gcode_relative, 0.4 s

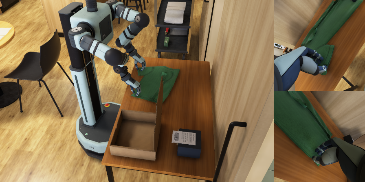R 377 -149 813, 0 0 -100, 100 -1 0, 13, tips 13 26 104, 17 52 105, 3 52 105, -11 52 102. L 308 100 814, 0 -1 -100, -100 1 0, 18, tips 12 -24 105, 18 -54 105, 3 -53 105, -10 -53 103. Base. Camera 883 -1267 1869, -31 70 -65, 93 38 -4

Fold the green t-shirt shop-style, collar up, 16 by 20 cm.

T1 G91 G1 X4.1 Y0.6 Z0.1 A0.0 B0.0 C0.0 S0.0
T1 M100 (thumb) 0.2 5.3 0.2
T1 M100 (index) -0.1 -7.8 0.2
T1 M100 (middle) 0.0 -7.0 -0.1
T1 M100 (ring) -0.1 -9.0 0.2
T2 G91 G1 X4.5 Y0.3 Z0.4 A0.0 B0.0 C0.0 S4.8
T2 M100 (thumb) -0.2 -4.0 0.3
T2 M100 (index) 0.0 5.6 0.1
T2 M100 (middle) 0.0 6.5 0.1
T2 M100 (ring) 0.0 8.5 -0.8
